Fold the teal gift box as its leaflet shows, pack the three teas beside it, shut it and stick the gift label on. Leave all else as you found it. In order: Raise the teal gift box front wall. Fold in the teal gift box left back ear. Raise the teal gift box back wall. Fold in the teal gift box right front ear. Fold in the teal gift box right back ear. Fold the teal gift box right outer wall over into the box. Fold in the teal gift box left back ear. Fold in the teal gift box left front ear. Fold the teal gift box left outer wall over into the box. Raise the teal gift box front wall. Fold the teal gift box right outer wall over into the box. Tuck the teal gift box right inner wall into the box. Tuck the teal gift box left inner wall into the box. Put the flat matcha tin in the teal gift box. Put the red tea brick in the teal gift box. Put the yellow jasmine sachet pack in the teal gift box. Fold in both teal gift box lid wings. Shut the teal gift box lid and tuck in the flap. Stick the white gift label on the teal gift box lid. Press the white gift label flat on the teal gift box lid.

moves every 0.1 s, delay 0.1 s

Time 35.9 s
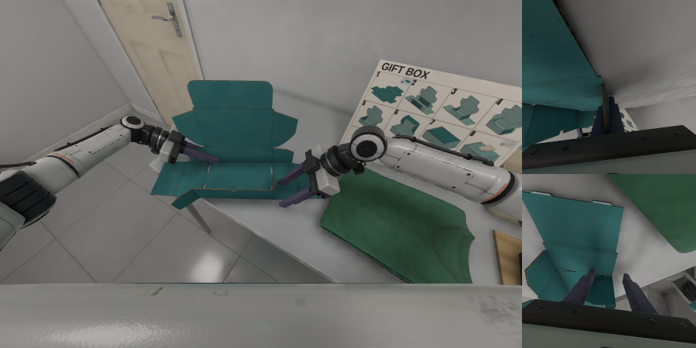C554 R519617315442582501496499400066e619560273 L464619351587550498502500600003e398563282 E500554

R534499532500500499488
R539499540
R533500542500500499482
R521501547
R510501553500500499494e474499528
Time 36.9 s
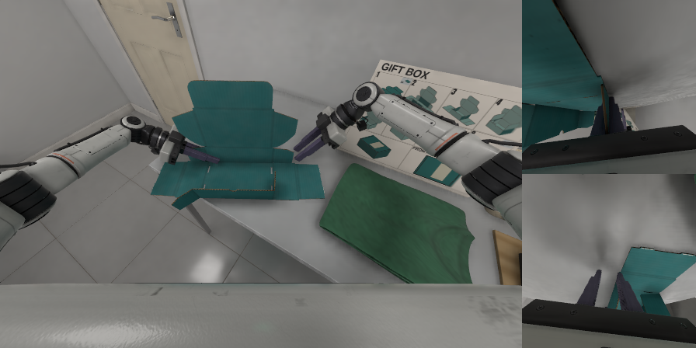C554 R533617357444583501497499400036e601557289 L464620351587550498502500600003e398563282 E500554

R483502491501500503500
R487503482500500507500
R484503478500500511500
R477504479500500516500
R475502485501500518500e507520484
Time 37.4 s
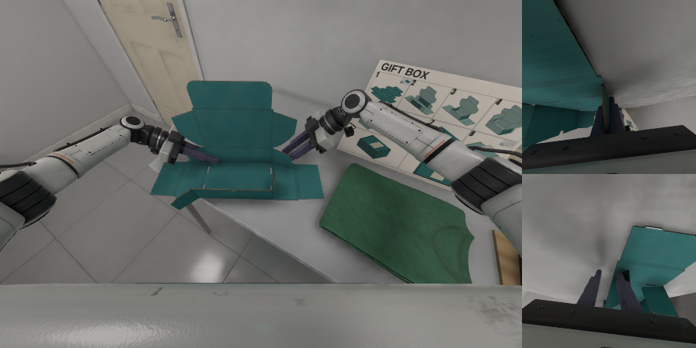C554 R523618352436577501497499400036e602562287 L464620351587550498502500600003e398563282 E500554

R474501493501500518500
R477501499500500516500
R480501502500501513500
R484501502500501508482
R491501503500500504500
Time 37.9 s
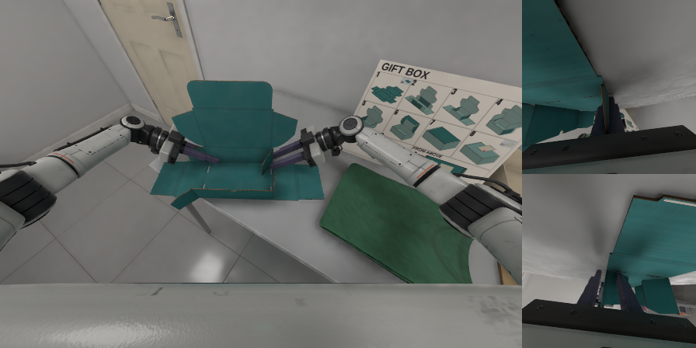C554 R510619349416554502497499400036e600572281 L464620351587550498502500600003e398563282 E500554

R497501503500500501464
R500501503
R501500504
R500501502500500500500
hold
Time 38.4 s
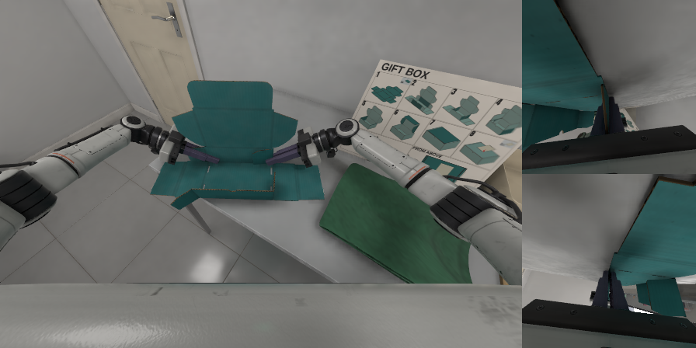C554 R508619350414551502497499400005e598573282 L464620351587550498503500600003e398563282 E500554

hold
hold
hold
R500500501500502500531
hold
hold
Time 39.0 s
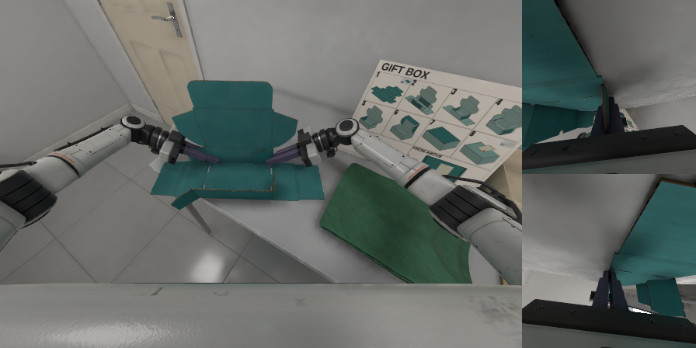C554 R508619350414551502498499400008e598573282 L464620351587550498503500600003e398563282 E500554

hold
R500501500
R506501499499500496500
R513500498499500492500
R520498496500500487500
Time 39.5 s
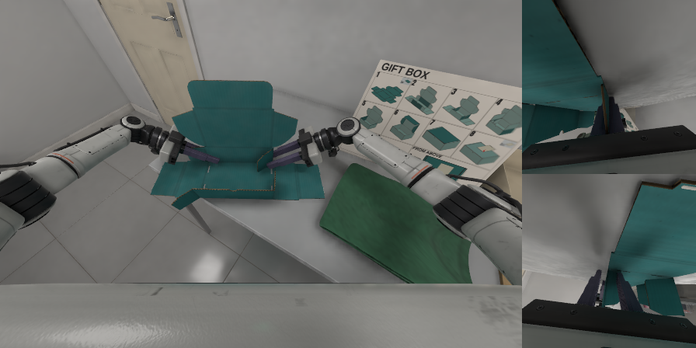C554 R510619349416555502496499400036e599573282 L464620351587549498502500600003e398563282 E500554

R524497495500500485500
R516498497499500490500
R505500499499499496500
R500501500
R500501501500500500500
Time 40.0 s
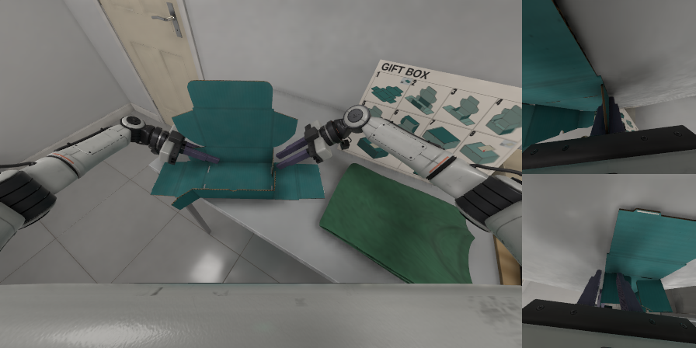C554 R518617348427568502497499400036e604566283 L464620351587550498502500600003e398563282 E500554

hold
hold
R516496496490515496464e518488493
R532492491481529492500e532478485
R539491489478534490500
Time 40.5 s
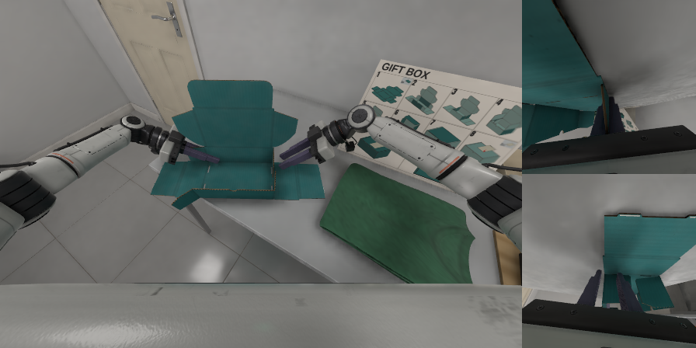C554 R523616346430571506481490402036e608564281 L464620351587550498502500600003e398563282 E500554

R538493489477534490500
R538495489476534490500
R538499487476535491500
R536502483477535491500
R535505481477534490500 L500504499
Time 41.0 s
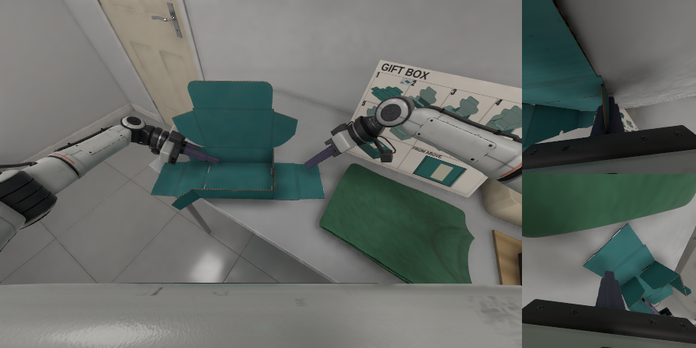C554 R543613339452587512423465447000e621553274 L464620351587550498502500600003e398563282 E500554

R535506481477534490500 L500497499500500498500
R533507481478532491500e504490499 L500489499500500495500
R520504488486520494500 L500481500500500492500
R506501496 L499479501500499492500
L499480501500499493500
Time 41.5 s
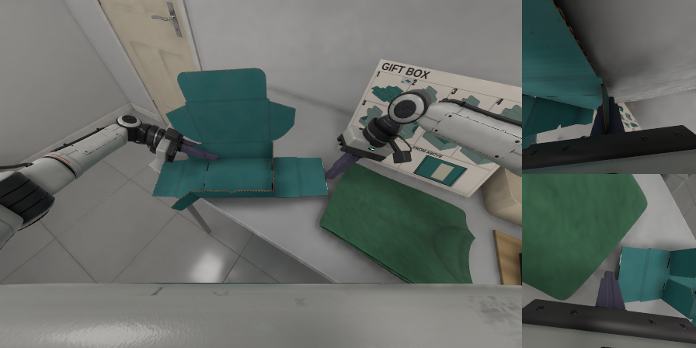C554 R557615331469595501405469503000e624548271 L464614351591542498502500600003e397563281 E500554

R498501500500500501500 L499483500500500494500
R490501501500500508500 L500490500500500496500
R481502501501500516500
R478502500501500519500
R479501500501500518500 L500500500
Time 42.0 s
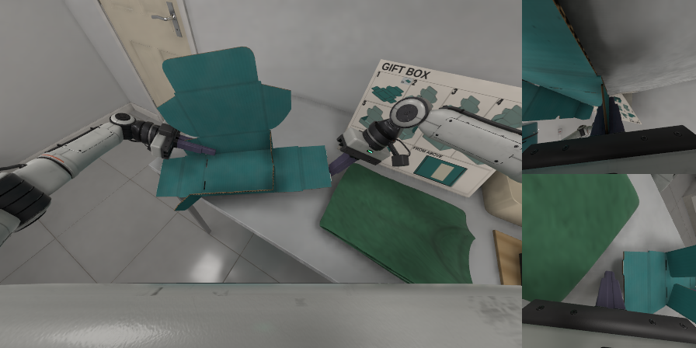C554 R552615331454589501411454503000e625550270 L464608351593536498502500600003e396563280 E500554

R487500501500500512500
hold
R499500500
hold
hold
hold
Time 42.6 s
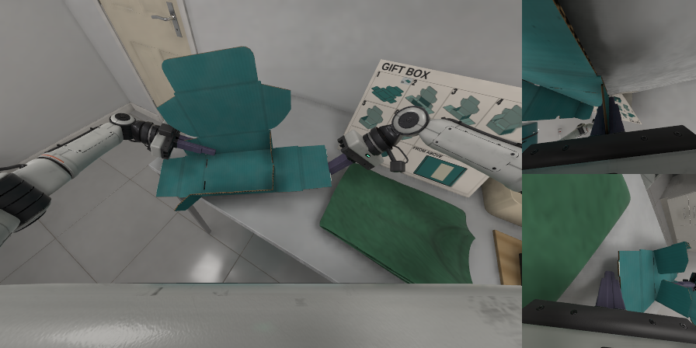C554 R547616331442582501418442503000e625553267 L464608351593536498502500600003e396563280 E500554

hold
R499500499
hold
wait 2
R499481499500500504500 L500504500500500501500
R497464499501500508520 L500507500500500502500
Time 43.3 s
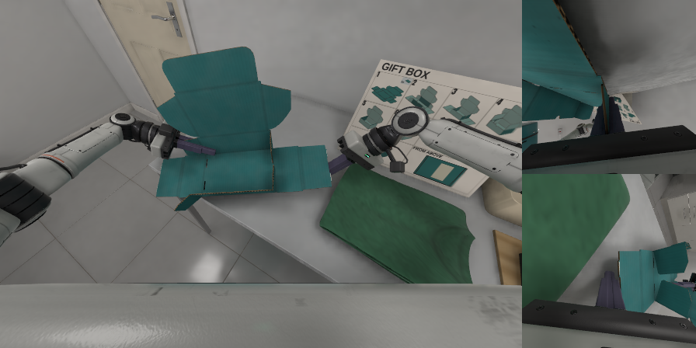C554 R547615330442581501419442503000e625553267 L464608351593536498502500600003e396563280 E500554

R496469500501500510500 L500510500501500503500
R493482500500500511540 L500513500501500505500e500497501
R491493501500500510540 L500514500500500505500e500496502
R489498501500500509540 L500513500501500505500
R481499501500500509531 L501513500501501505500
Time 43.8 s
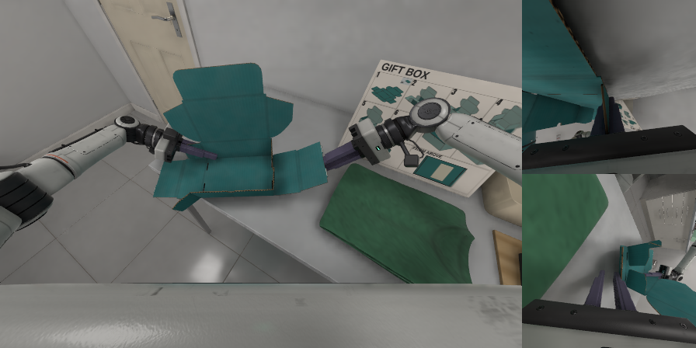C554 R544603330428569502431428502031e628552264 L464615351591542499501501600003e397563281 E500554

R475498502500500508500 L501512500500501505500
R473501501500500505500 L501511500501500505500
R474504501500500503500e493505508 L501511500501500504500
R473500499
R473494500 L500505500
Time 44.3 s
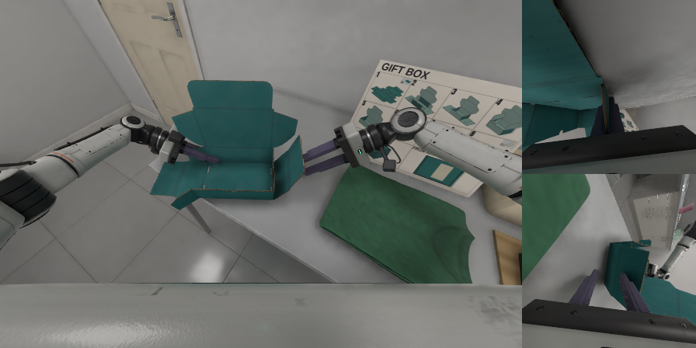C554 R531603331421561502439421503052e624557267 L464620351587550498503500600003e398562282 E500554

R474494500
R476495500
R478497500
R479499501
R477503502500500498500
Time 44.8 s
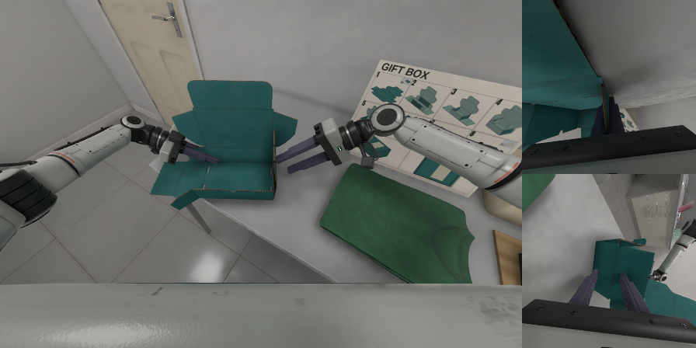C554 R517601331421561502439421503052e619558273 L464620351587550498503500600003e398562282 E500554

R476506502500500494500
R480507501500499482500
R486507499499499470500e467470541
R491508500499500463500e456462545 L501505500
R496509501499500461500e442463544
